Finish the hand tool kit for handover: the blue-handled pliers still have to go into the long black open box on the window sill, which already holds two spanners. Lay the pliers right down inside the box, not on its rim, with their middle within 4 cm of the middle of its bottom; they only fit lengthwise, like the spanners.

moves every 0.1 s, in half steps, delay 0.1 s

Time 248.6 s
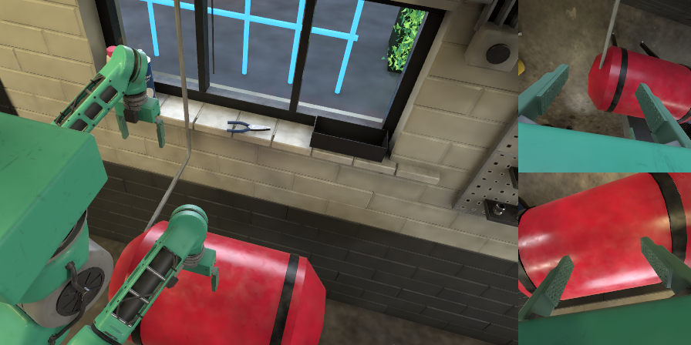C547 R471738369500600500403500525104e420695292 L425697458501600501597500475104e367670394

hold
R500494500 L500494500
R500480500e500482500 L500480500e500482500
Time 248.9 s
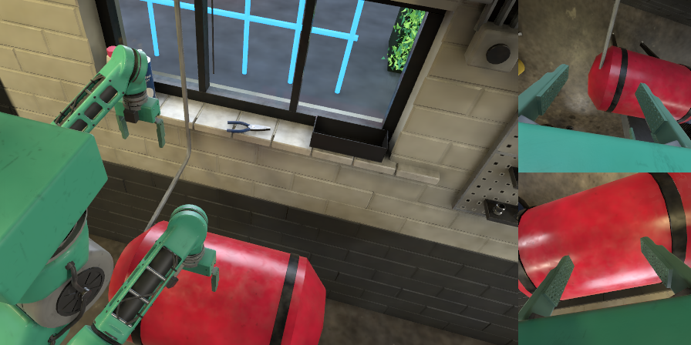C547 R471737369500600500403500525104e420695292 L425697458501600500597500475104e367669394

R500462500e500466500 L500462500e500464500
R500450500e500452500 L500448500e500448500
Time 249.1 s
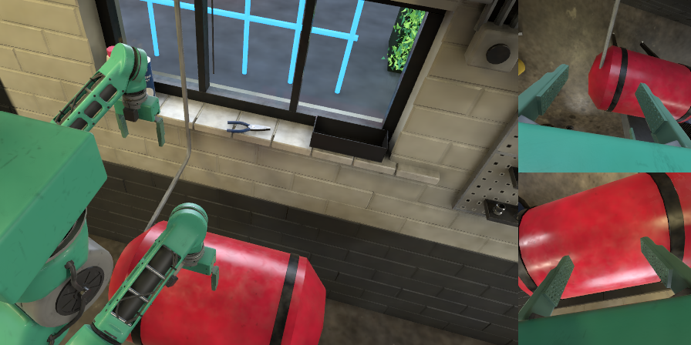C547 R471734369500600500403500525104e420692292 L425694458501600501597500475104e367666394

R500448500e500450500 L500446500e500446500
R500450500e500448500 L500452500e500450500
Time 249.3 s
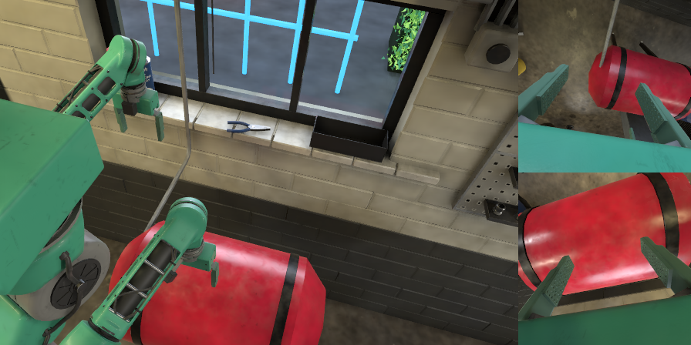C547 R471729369500600500403500525104e420687292 L425688458501600501597499475104e367661394

R500464500e500454500 L500464500e498460498
R500484500
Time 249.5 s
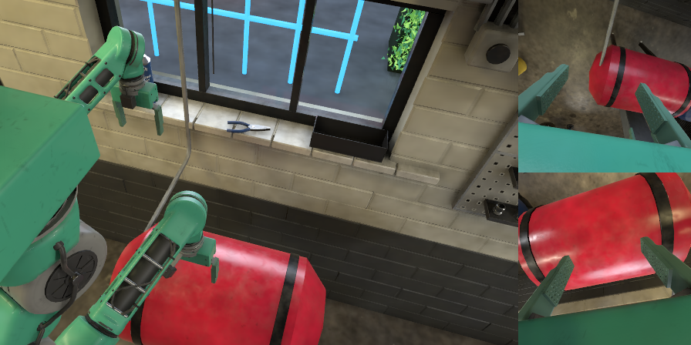C547 R471724369500600500403500525104e420682292 L425684458501600501597499475104e367657394

hold
hold
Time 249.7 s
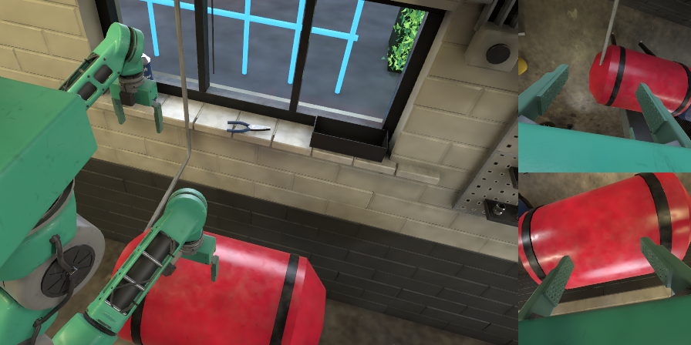C547 R471724369500600500403500525104e420681292 L425684458501600501597500475104e366656394

hold
hold
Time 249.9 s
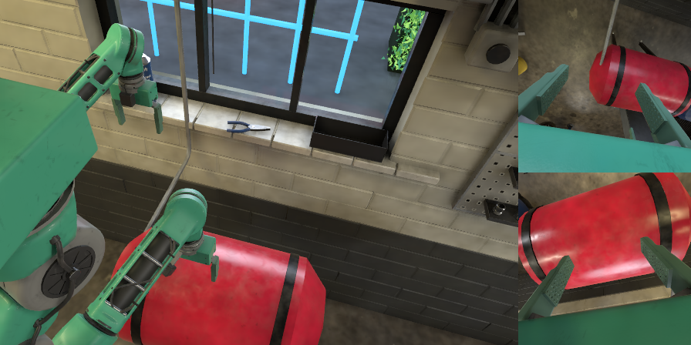C547 R471724369500600500403500525104e420681292 L425684458501600501597500475104e367656394

hold
B502499503
B507495512
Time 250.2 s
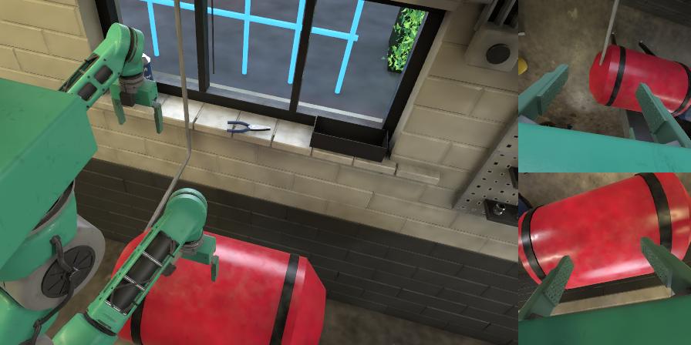C547 R471724369500600500403500525104e420681292 L425684458501600501597500475104e367656394

B515489525
B524484538
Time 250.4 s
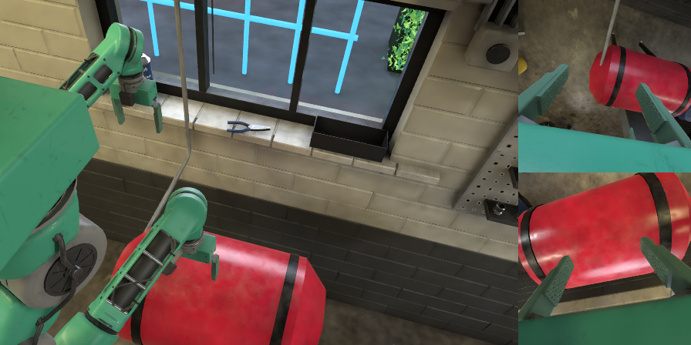C547 R471724372500600500403500523104e424681295 L424684460501600500597500477104e367656396

B532479550
B538475561
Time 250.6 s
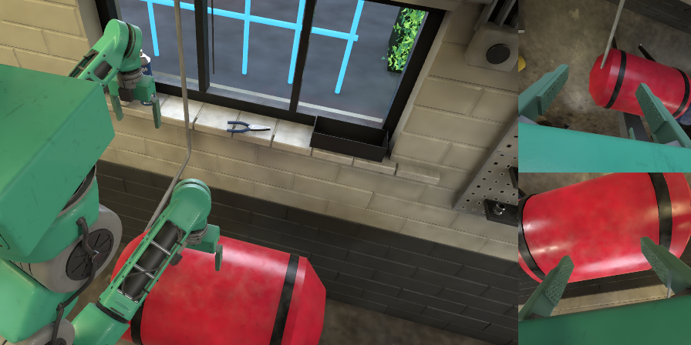C547 R474724382500600500402500517104e431681303 L421684467501600501598499482104e368656400

B543472570
B547470575
